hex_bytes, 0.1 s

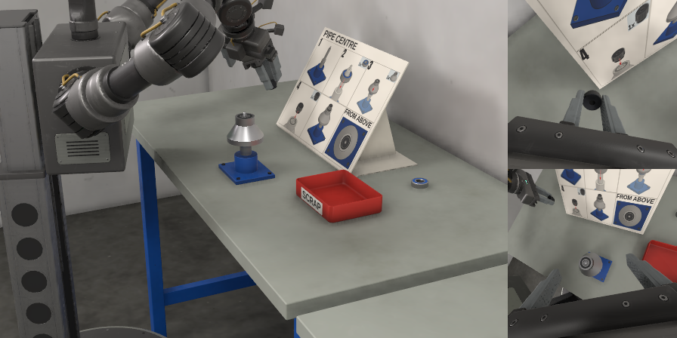R -10 475 1747, 21 80 56, 84 14 -52, 110. L 34 629 2159, 39 92 5, -39 21 -90, 28. Base. Camera 754, -1 38 92, 100 2 0

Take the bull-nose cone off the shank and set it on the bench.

8147A288B7DD77E7DA000800800800800800800D3C800800800
